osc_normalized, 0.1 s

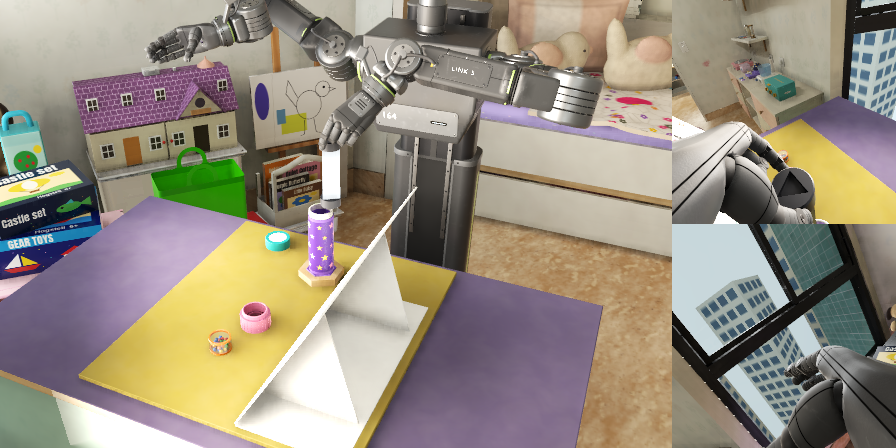R 408 -450 428, 94 -10 -32, -11 -99 0, 81, tips 13 -10 103, 18 89 104, 3 89 105, -11 90 102, -24 88 86. L 462 -68 326, -11 -48 -87, -98 20 1, 24, tips 13 -12 105, 12 -60 105, 5 -38 52, -9 -36 47, -18 -35 43. Base. Camera 1560 408 868, -79 -33 -52, -39 92 0

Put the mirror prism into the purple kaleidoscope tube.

[0.000, 0.000, 0.000, 0.000, 0.000, 0.000, -1.00, 0.000, 0.000, 0.000, 0.000, 0.000, 0.000, 0.000, 0.000, 0.000, 0.000, 0.000, 0.000, 0.000, 0.000, 0.000, -0.005, -0.026, -0.006, 0.000, 0.000, 0.000, 0.78, 0.000, 0.000, 0.000, 0.000, 0.000, 0.000, 0.000, 0.000, 0.000, 0.000, 0.000, 0.000, 0.000, 0.000, 0.000, 0.000, 0.000, 0.000]
